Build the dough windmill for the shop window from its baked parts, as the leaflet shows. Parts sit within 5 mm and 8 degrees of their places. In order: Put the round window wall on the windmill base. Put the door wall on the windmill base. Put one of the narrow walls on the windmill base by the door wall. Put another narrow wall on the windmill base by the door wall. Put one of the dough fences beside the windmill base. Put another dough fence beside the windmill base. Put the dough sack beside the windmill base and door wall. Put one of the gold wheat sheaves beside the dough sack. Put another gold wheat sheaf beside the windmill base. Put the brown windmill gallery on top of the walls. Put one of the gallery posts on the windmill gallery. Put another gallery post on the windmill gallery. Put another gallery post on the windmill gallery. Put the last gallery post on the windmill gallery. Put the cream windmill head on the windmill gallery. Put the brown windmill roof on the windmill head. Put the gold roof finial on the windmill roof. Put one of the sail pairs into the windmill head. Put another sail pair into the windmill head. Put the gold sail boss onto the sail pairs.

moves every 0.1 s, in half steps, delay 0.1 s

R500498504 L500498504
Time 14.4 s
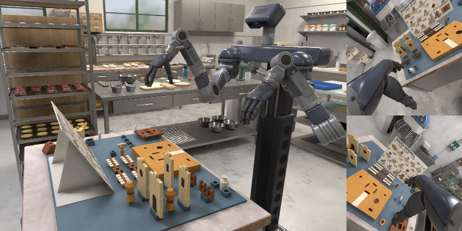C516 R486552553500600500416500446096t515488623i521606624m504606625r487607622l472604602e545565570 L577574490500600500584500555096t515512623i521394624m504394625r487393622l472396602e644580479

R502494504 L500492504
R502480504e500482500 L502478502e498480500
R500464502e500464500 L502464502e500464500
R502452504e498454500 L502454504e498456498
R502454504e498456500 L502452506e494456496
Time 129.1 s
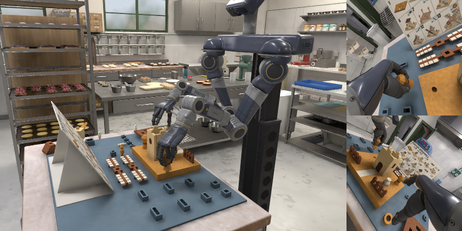C516 R488608570481595476442469424096t515488623i523606624m506606625r490540566l479539560e578602606 L495613478500600500574500568014t515469624i524440625m506438625r490458556l478458551e571598533

R502498500 L496496580t501481493
L498514552t501482494
L500518526
L502510510t501485495i498506498m499509496
Lt501488497i498504499m499508497
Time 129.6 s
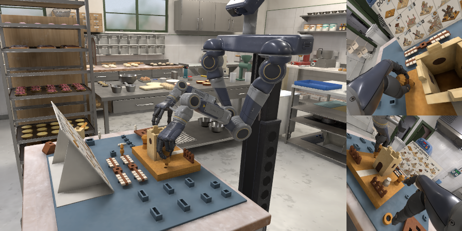C516 R488608570481595476442469424096t515488623i523606624m506606625r490540566l479539560e577603606 L494614494500600500574500568014t515469624i524441625m507438625r490457556l478458551e577601537

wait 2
Lm500507497
hold
L502498498t500489497
hold
Lt500490497
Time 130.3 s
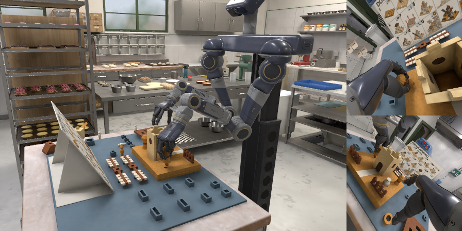C516 R488608570481595476442469424096t515488623i523606624m506606625r490540566l479539560e577603606 L494614494500600500574500567015t515469624i523440625m506438625r490457556l478458551e577601537

hold
hold
L500502500500500502500
L496506498500500504500
L498510498t500488496
L502512500
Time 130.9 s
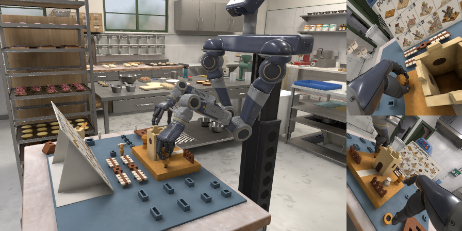C516 R488608570481595476442469424096t515488623i523606624m506606625r490540566l479539560e577603606 L493615493498600500574501567015t515469624i523440625m506438625r490457556l478458551e578601537

L502514500
L502516500t500487496i499506498m500508497
L502516500t501486496
L502516500t501485496
L502510500
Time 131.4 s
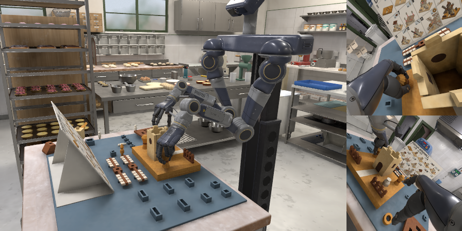C516 R488608570481595476442469424096t515488623i523606624m506606625r490540566l479539560e577603606 L493620493498600500574501568014t515469624i523440625m506438625r490457556l478458551e580602536

Lm500509496
hold
Lt500487496
R500500502t500504501i500493501m500495500 Lt500491498i499504499m500506498
R486506514502506496500t500512501i500485501m500487500 Lt500497499i500501499m500502499
R470514530506512492500i500486500m500487500 Lt500501500i500499500m500499500
R454522542510516488500t500513500i501489500m500487500 Lt500502500i500498500m500498500
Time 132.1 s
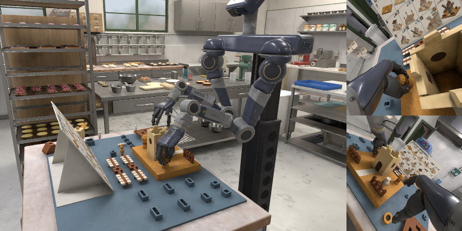C516 R486608572482595477441470425091t515493624i523597626m506600625r490540566l479539560e576603607 L493621493498600500574501567015t515469624i524440625m506438625r490457556l478458551e581602536

R442526552514520486500t500512500m500489500 L502496502t500503500i500497500m500497500
R436528558514522486500t500506500i500495500m500495500 L502476502t500504500i500496500m500496500
R436528560514522486500i500499500m500499500 L504452502t500511500i500487500m500489500r500500503l501502502
R438528558514522486500t500508500i499495500m500497500r500500499l500501498 L506436500500500502500t500512500i500485500m500488500r500501503l500501503
R444524552514520488500t500502500i500499500m500498500r500499500l500500499 L508430498500504502500i500489500r500502507l501502506
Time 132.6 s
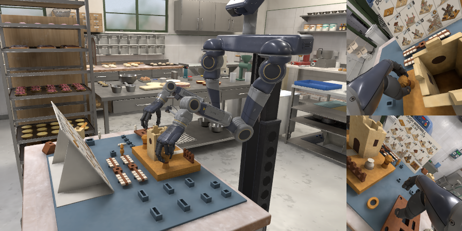C516 R471616586492599490425487435063t515507624i524585625m506586625r490540566l479539560e559607616 L494616493498600500574501567028t515476624i524433625m506431625r490457556l478459551e578601536

R454520542510516490500t500508500i500495500m500496500r500500499 L520436494496516506500r500501503l500500504
R468514530508512492500t500498500i500501500m500500501r500500501 L532450492494526510500r500500502l500500502e512506496
R486506514m500501500 L538478490494532512500r500500502l500500502
R498500502502502500500m500501500 L540502490494534514500
L540512488494532514500r500500502
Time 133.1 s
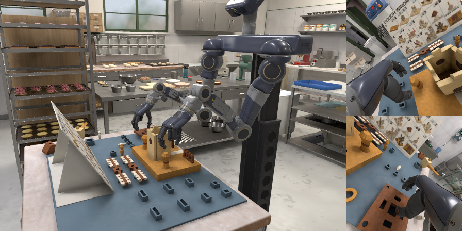C516 R459621597500600500417500445057t515511624i523583625m506584626r490540566l478539559e547606622 L499602492491600497584509553047t514485624i524422625m506422625r490459562l478460557e579601535

L540512488496532514500r500500502l500500501
L538512490496534514500
L538512490494532514500
L536512492494532514500r500501501l501501501
L534512492494530512500
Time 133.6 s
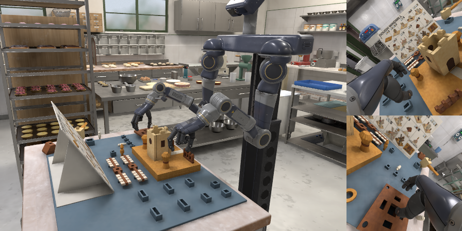C516 R459621596500600500416500445059t515510624i523584625m506584625r490540566l478539559e547606622 L508605489477597497594523524047t514485624i524422625m506422625r490459565l478460559e599606527

L530510492496524510500
L522506496498518508500
hold
L504500500
hold
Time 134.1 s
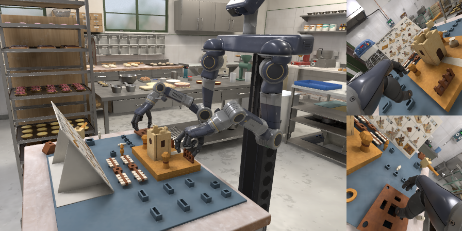C516 R460621596500600500416500445059t515510624i523584625m506584625r490540566l478539559e547606622 L514607487469595498595531505047t514485624i524422625m506422625r490460566l479461560e609606525

hold
R502518500
R502538500
R502538500
R500528500500502502500
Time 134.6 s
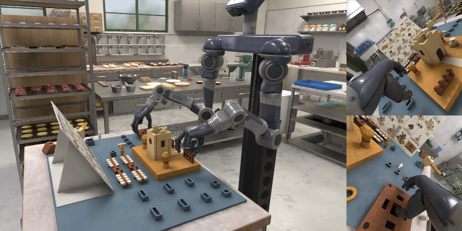C516 R459626596500600500416500445059t515510624i523584625m506584625r490540566l478539559e549606621 L514607487469595499595531505047t514485624i524422625m506422625r490460566l479461560e609606525

R502516500
hold
hold
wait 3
R500498498
hold
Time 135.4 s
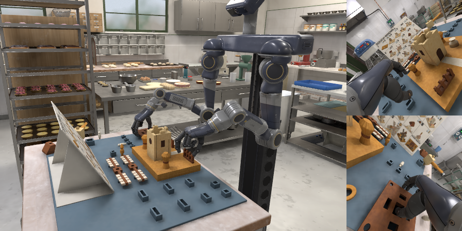C516 R459629596500600500416500446059t515510624i523584625m506584625r490540566l478539559e551607620 L514607487469595499595531505047t514485624i524422625m506422625r490460566l479461560e609606525

R502498500
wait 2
Rt500509500i500492500m500492500
Rt500505500i500498500m500498500r500500499
Rt501519497i500491499m500491498r500500498l501501499
Rt500504500i500495500m500495500r499500500l501500500
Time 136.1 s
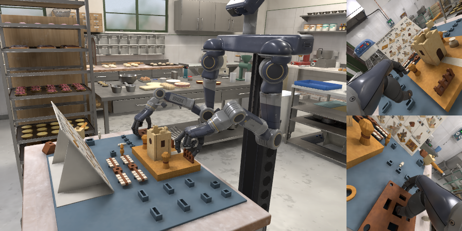C516 R459629596500600500416499446049t515515624i523579625m506580625r490540566l478539559e551606620 L514607487469595499595531505047t514485624i524422625m506422625r490460566l479461560e609606525

Rt500497500i500499500m500499500r500500501
Rt501514498i499492499m500493499r500500499l500500499
Rt503533491i499485497m499486496r500500497l500500498
Rt504544483i498479495m499480493l501500497
Rt504540485m499481494r500500497l501501497
Rt504538486i498479495m500480494r500500497
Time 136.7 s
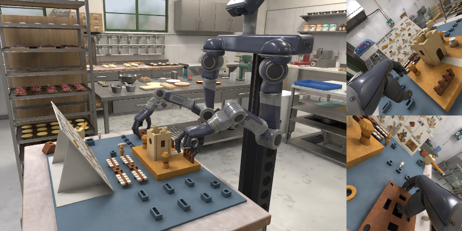C516 R459629596500600500416500446041t515521624i523577625m506577625r490540563l479539557e551606620 L514607487469595499595531505047t514485624i524422625m506422625r490460566l479461560e609606525

R502486496t503534488i499481496m500482495r500500497l500500498
R504462492t502530491i499483497m500485496r500500497l500500498
R508442474t501524493i499486498m500487497l500500498
R514436448500502500500t501520495i499489498m500489497r500501497l500501498
R518436428t501517497i499490499m500491498l500501498
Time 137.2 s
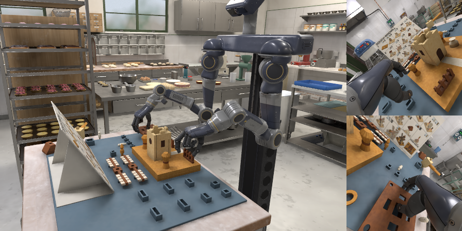C516 R460622593499600500416499446042t515520624i524577625m507577625r490540559l479540553e548606621 L514607487469595499595531505047t514485624i524422625m506422625r490460566l479461560e609606525

R520436420500502500500t501515497i499492499m499492498
R520438418500504500500t501515497r500501499l500501499e438486512 L502500500
R522438418m499493499
R522438420500502500500t502520496i500490499m500491498r500501499
R522438418500502498500t502523494i499489498m500489497r499501499
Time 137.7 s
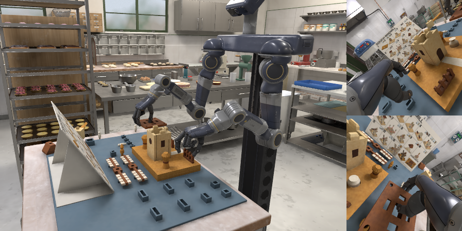C516 R465605572499600500415499448043t515519624i523577625m506577625r490541557l478541551e534603623 L514608487469595499595531505047t514485624i524422625m506422625r490460566l479461560e609606525

R520438418t502524494i499488498
R520438418498502500500t502523494r500501499
R520436420498504500500i499489498
R522436420
R522438420500502500500
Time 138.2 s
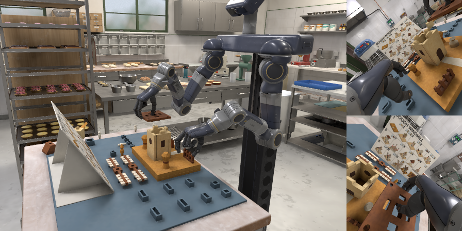C516 R470589549499600500413499450042t515520624i523576625m506577625r490542556l478542551e511593614 L514608487469595499595531505047t514485624i524422625m506422625r490460566l479461560e609606525

R522438420500502500500
R522452418498504500500
R522478412e482460438
R520514420500502500500
R516548438500502500500
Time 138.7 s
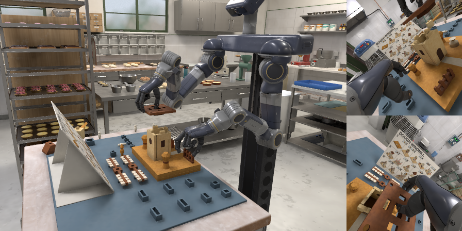C516 R475576526500600500412499453042t516520624i523577625m506577625r490543556l478542551e500579594 L514608487469595499595531505047t514485624i524422625m506422625r490460566l479461560e609606525

R512564460
R506558480
R504538494
R502516500
hold
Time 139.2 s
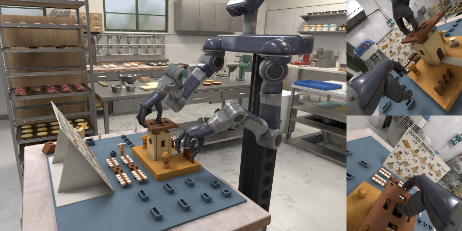C516 R478589515500600500411500454042t516520624i523577625m506577625r490543556l478542551e505583592 L514608487469595499595531505047t514485624i524422625m506422625r490460566l479461560e609606525

hold
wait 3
R502498504
hold
hold
hold
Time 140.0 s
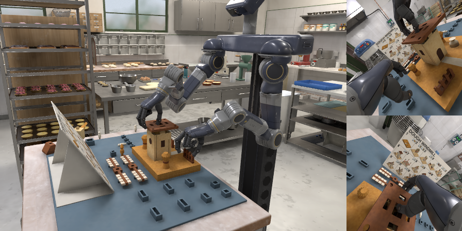C516 R477590515499600500411499454042t516520624i523577625m506577625r490543556l478542551e505584592 L514608487469595499595531505047t514485624i524422625m506422625r490460566l479461560e609606525

R500502502500500498500
R498506502500502496500
R500508502t500523494
R502510502
R502512502
R502514502
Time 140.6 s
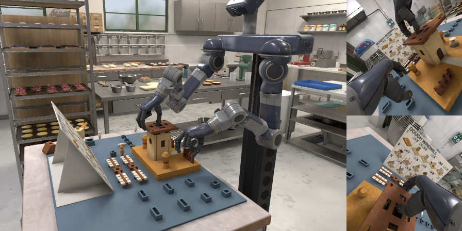C516 R477592515501600500411501454042t515520624i523577625m506577625r490543556l478542551e506584593 L514608487469595499595531505047t514485624i524422625m506422625r490460566l479461560e609606525

R502514502
R500514502
R500508502
R502502502
hold
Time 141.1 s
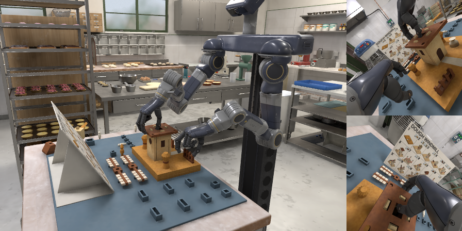C516 R477596515501600500411501454042t515520624i523576625m506577625r490543556l478542551e507586594 L515608487469595499595531505047t514485624i524422625m506422625r490460566l479461560e609606525

hold
Rt501512498i500494499m500494499
Rt501500500i500499500m500499500
Rt500499500i500502500m500501500
Rt500498500i500503500m500503500
Rt500497500i500504500m500504500
Rt500492500i500506500m500506500r500499502l500499501
Rt500494500i500503500m500504500r500498506l500499504
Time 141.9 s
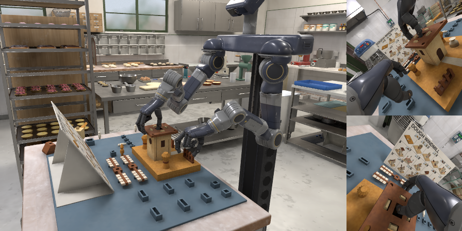C516 R477596515501600500411501454048t515516624i524580625m506580625r490543556l478542551e508586594 L514608487469595499595531505047t514485624i524422625m506422625r490460566l479461560e609606525

Rm500501500r500499505l500499503
Rr500499503l501499505
Rr500500502l500500503
Rr500500502l500500503
Rr500500502l500500502
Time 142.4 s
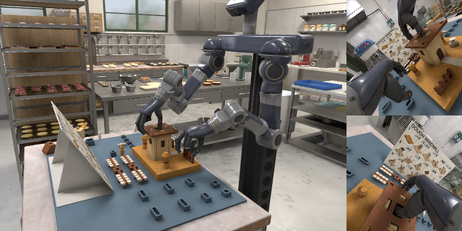C516 R477596515501600500411501454057t515511624i524583625m506583625r490541561l478540557e508586594 L514608487469595499595531505047t514485624i524422625m506422625r490460566l479461560e609606525

R498486506r500500502
R492462512r500500502
R474454528r500500502
R450466554l501499501e476488530
R434490572r500500501
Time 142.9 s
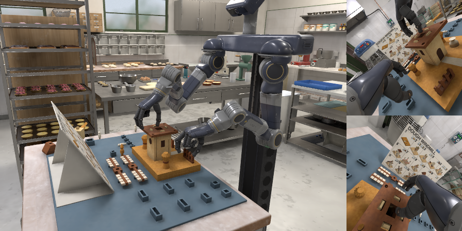C516 R474590518501600500411501454057t515511624i524583625m506583625r490541565l478540559e505584594 L515608487469595499595531505047t514485624i524422625m506422625r490460566l479461560e609606525

R426512578
R428526578
R430532576
R430534574
R430534574500500502500
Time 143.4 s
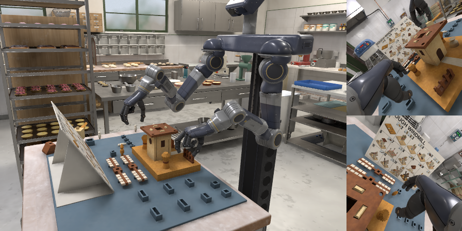C516 R455593538502600500411501454057t515511624i524583625m506583625r490541566l479539560e505587608 L514608487469595499595531505047t514485624i524422625m506422625r490460566l479461560e609606525

R430534574e504506542
R428534574
R428532574
R430532574500500502500
R432532574
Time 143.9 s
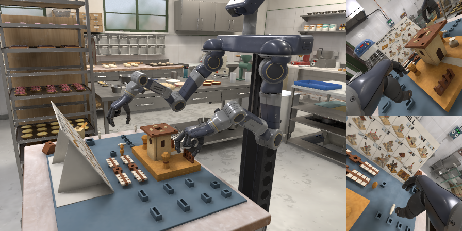C516 R434603559501600500411501454057t515511624i524583625m506583625r490541566l479539560e506589618 L514608487469595499595531505047t514485624i524422625m506422625r490460566l479461560e609607525

R432534574
R430532572
R430532574
R430532572500500502500
R434532570
